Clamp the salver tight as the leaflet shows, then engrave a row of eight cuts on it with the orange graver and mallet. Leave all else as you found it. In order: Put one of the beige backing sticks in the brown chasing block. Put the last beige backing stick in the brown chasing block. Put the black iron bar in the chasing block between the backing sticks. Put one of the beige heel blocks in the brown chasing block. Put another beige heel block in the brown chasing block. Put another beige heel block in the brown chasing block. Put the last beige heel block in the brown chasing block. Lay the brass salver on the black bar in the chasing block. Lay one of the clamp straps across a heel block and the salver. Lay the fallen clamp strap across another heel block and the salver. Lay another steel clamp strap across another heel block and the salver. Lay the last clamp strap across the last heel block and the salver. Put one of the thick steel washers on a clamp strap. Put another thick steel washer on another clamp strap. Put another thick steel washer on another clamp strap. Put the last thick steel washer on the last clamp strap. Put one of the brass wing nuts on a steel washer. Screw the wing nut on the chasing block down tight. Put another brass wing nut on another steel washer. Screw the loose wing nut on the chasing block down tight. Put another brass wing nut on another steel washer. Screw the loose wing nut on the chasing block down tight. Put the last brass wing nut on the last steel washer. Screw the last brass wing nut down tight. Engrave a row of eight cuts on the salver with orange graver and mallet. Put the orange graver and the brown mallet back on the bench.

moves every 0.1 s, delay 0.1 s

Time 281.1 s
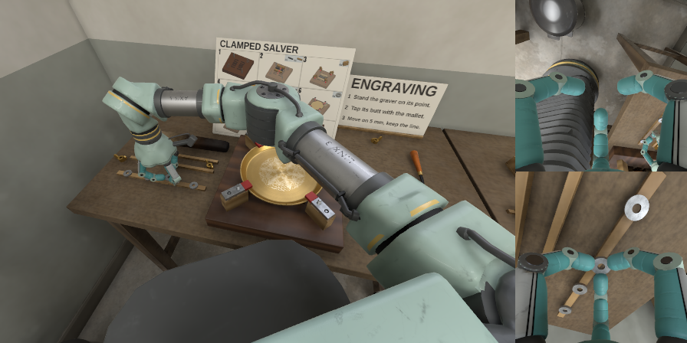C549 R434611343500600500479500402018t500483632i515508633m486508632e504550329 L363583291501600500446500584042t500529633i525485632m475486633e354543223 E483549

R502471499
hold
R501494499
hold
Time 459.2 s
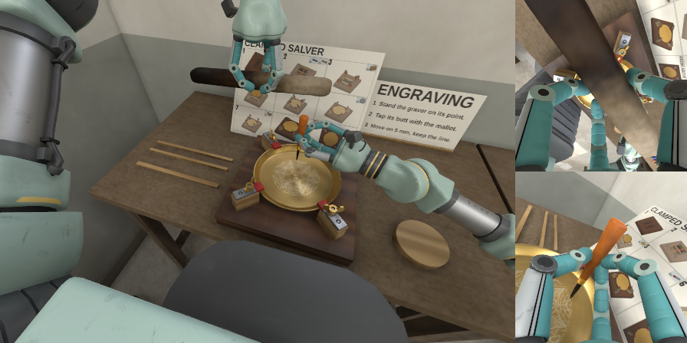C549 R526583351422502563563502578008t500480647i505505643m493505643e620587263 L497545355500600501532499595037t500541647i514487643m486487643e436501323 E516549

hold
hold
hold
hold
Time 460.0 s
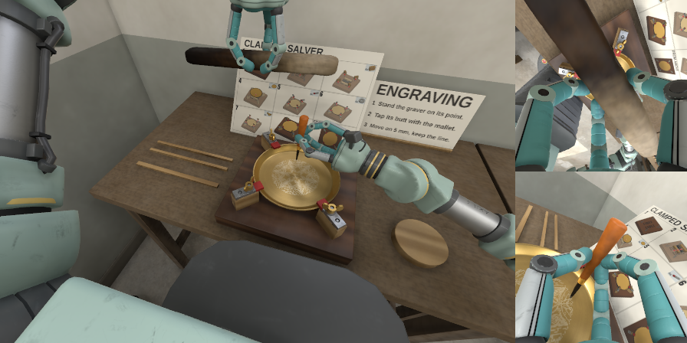C549 R526583351422502563563502578008t500480647i505505643m493505643e620588263 L497542355499600501532499595037t500541647i514487643m486487643e437500322 E516549

hold
hold
hold
hold
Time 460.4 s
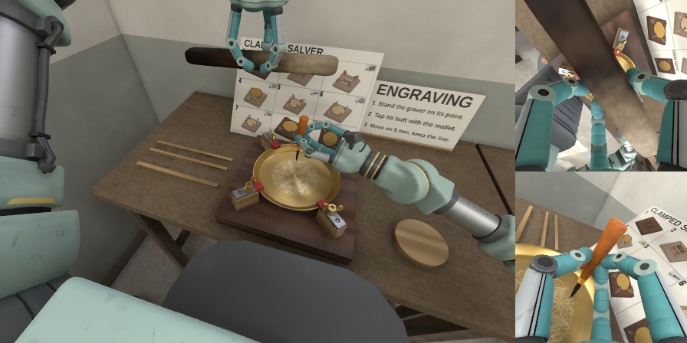C549 R526583350422502563563502578008t500480647i505505643m493505643e620588263 L497542354499600501532499595037t500541647i514487643m486487643e437500322 E516549

R498495498 L499498499500500501500
R498492498 L497498499500500502500
R496492499 L497498499501500503500
R495494500 L496498498501500503500
R495499500 L496499498502500503500
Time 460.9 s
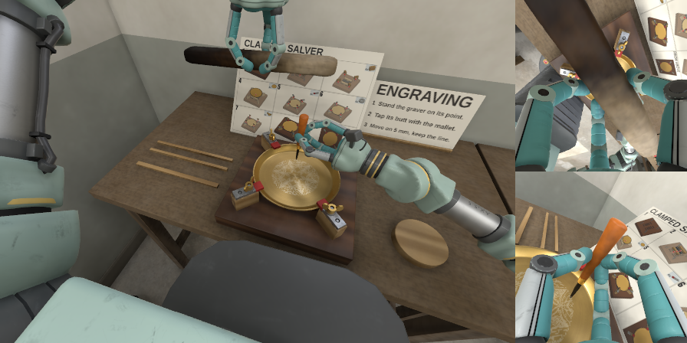C549 R525581350422502563563502578008t500480647i505505643m493505643e619588264 L497542355497600501532500595037t500541647i514487643m486487643e437499322 E516549

R496503499 L496499498501500503500
R498504498
R498503498 L498507499
L499552499501500501500e491537522
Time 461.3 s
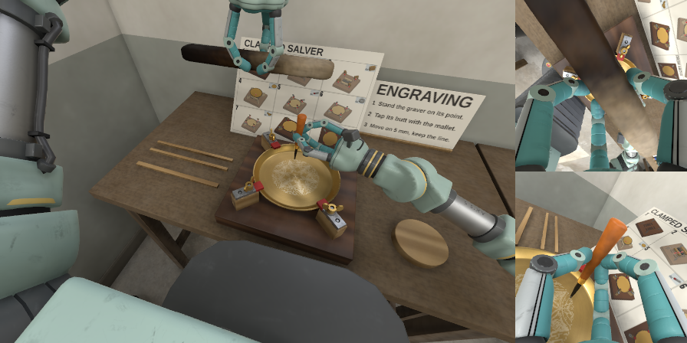C549 R524582351422502563563502578008t500480647i505505643m493505643e619589264 L496542354494600502532500595037t500541647i514487643m486487643e438499321 E516549

L499605500e483570536
L499596499
L499508499
L500415497
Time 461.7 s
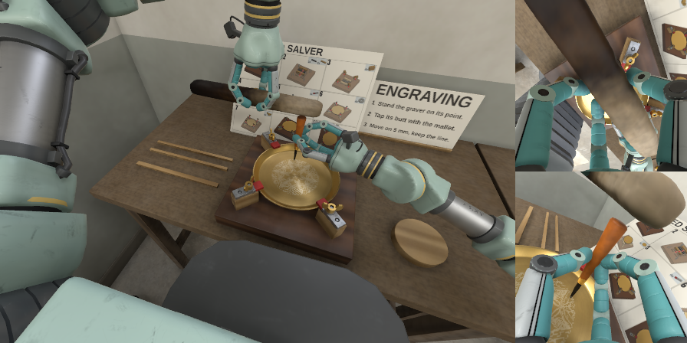C549 R524582351422502563563502578008t500480647i505505643m493504643e619589263 L496568355493600502532500595037t500541647i515487643m486487642e433515329 E516549

L501397495i500523493
R500498496501500500500 L501431493m499523494
R499498498
hold
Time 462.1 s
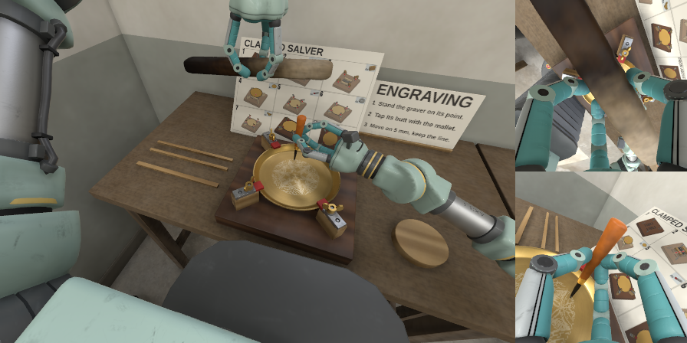C549 R524582351422501563563502578008t500480647i505505643m493504643e619589264 L496542354494600503532499595038t500541647i515487643m485487643e437499322 E516549

hold
hold
hold
R499494497 L499497498501500501500
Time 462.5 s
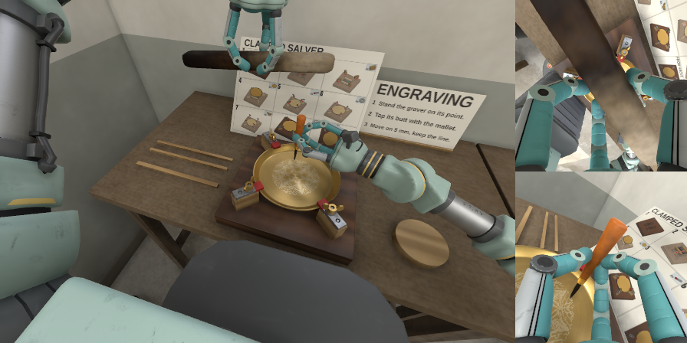C549 R524582351422502563563502578008t500480647i505505643m493504643e619589263 L496542354494600502532500595038t500541647i515487643m485487643e438499321 E516549

R499492498 L498497500501500503500
R497492499 L497497501502500505500
R495495500 L497497500502500506500
R494500500 L497497500502500506500
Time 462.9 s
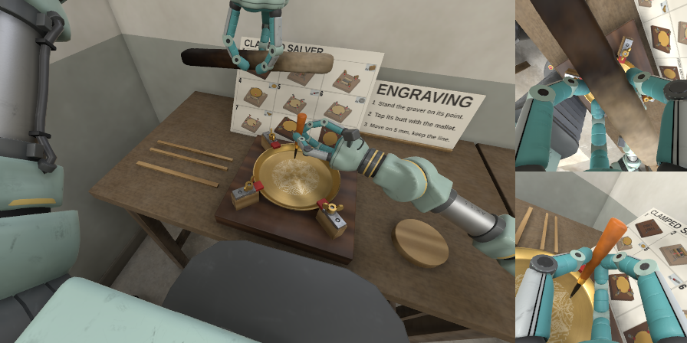C549 R524581351422502563563501578008t500480647i505505643m493504643e618590264 L495542355490599503532500595038t500541647i515487643m485487643e440497321 E516549

R496503499 L497497500502500506500
R497504499 L498497499502500504500
L499507499
L499552499
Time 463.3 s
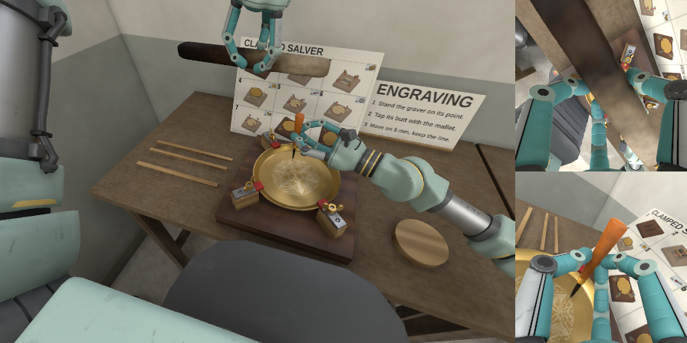C549 R523582351422502563563501578008t500480647i505505643m493504643e618591264 L494541355484599505532500595038t500541647i515487643m485487643e442496320 E516549

L499605500
L499596500
L499508499
R499498498 L500415497
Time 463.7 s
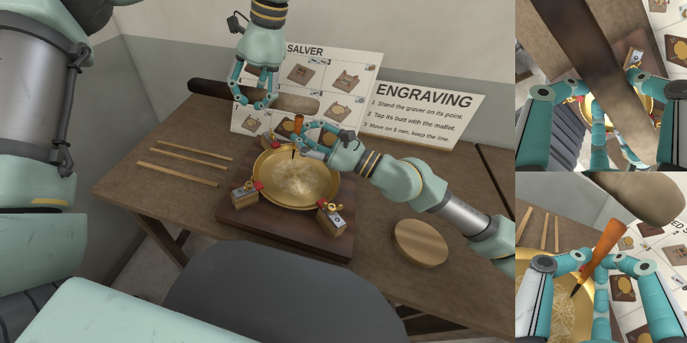C549 R523582351422502563563502578008t500480647i505505643m493504643e618591264 L494568356483598505532500595038t500541647i515487644m486487643e437511328 E516549

L501396494
L501431493
hold
hold
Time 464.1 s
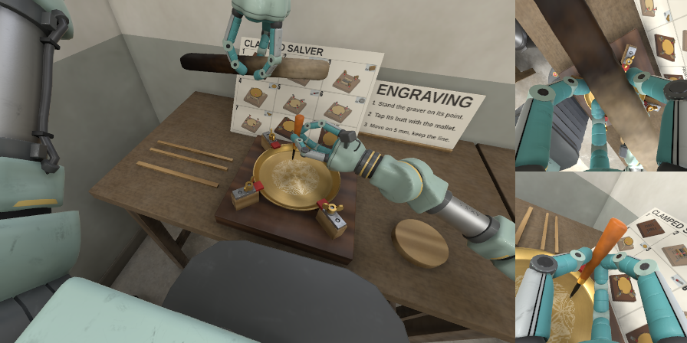C549 R523582351422501563563501578008t500480647i505505643m493504643e617591265 L494542355484599506532499595038t500541647i515487644m485487643e441495320 E516549

hold
hold
hold
R499494497 L499497497501500501500
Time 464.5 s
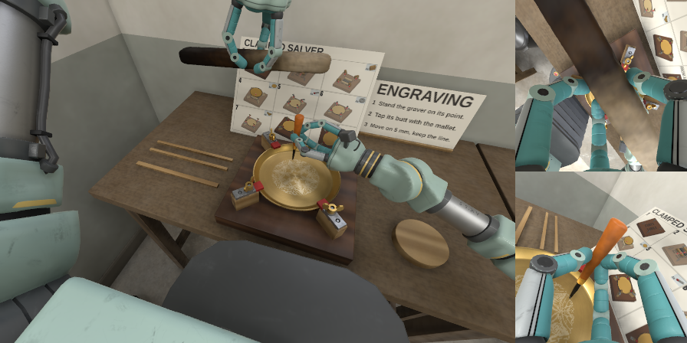C549 R523582351422502563563502578008t500480647i505505643m493504643e618591264 L494541355484599505532500595038t500541647i515487644m485487643e442495319 E516549

R498492498 L498497498501500503500
R496492500 L498498499502500504500
R494495500 L497498500502500504500
R495500500 L497498499502500504500
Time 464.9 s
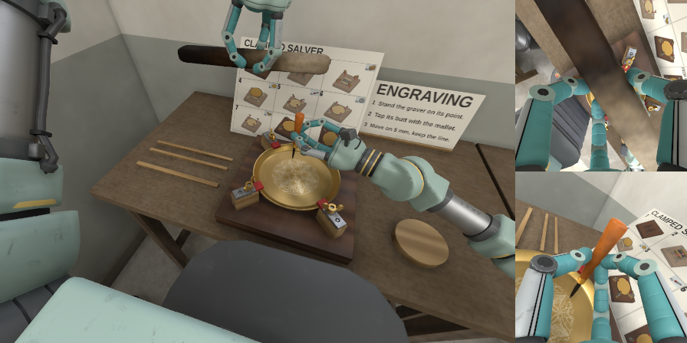C549 R523581351422501563563502578008t500480647i505505643m493504643e617591265 L494541355481598507532500595038t500541647i515487644m485487643e443494319 E516549

R497503499 L497498499501500504500
R498504499
L499507499
L499552500e490536526
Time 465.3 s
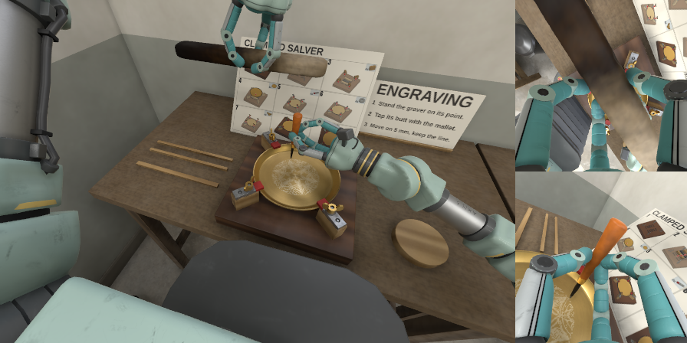C549 R522582352422501563563501578008t500480647i505505643m493504643e616592265 L493541355477597508532500595038t500541647i515487644m485487643e444494318 E516549

L499605500
L499596499
L499508499
L500415497
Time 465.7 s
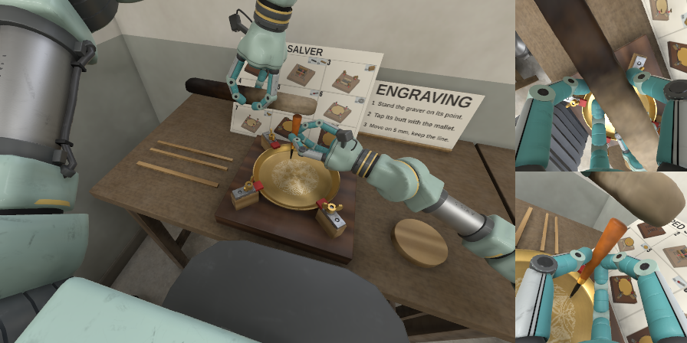C549 R522583352422501563563502578008t500480647i505505643m493504643e617592265 L493568356477597507532501595038t500541647i516487644m485487643e440509328 E516549

L501396494
L501431493
hold
hold
